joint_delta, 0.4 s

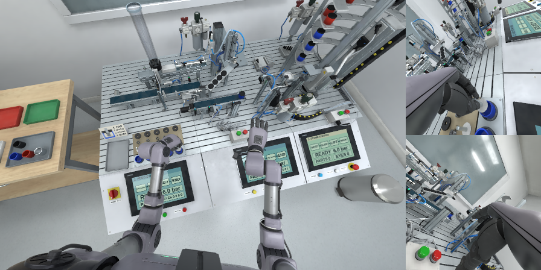R joints -9 6 115 164 35 -167, 523 -217 211, 56 -21 -80, 82 -2 57, 96, tips 15 -12 123, 26 105 124, 5 106 125, -16 106 122, -40 102 103. L joints -5 -5 106 19 -70 -39, 431 180 89, 2 -2 -100, -81 58 -3, 2, tips 15 -40 125, 21 -58 125, 5 -55 125, -12 -42 59, -28 -39 54. Torso joints 599. Base. Camera 216 6 886, 36 4 -93, 11 -99 0

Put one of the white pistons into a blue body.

L496503483506519494498t501494498i500504499m500502499r500500500l500500500 B500500500
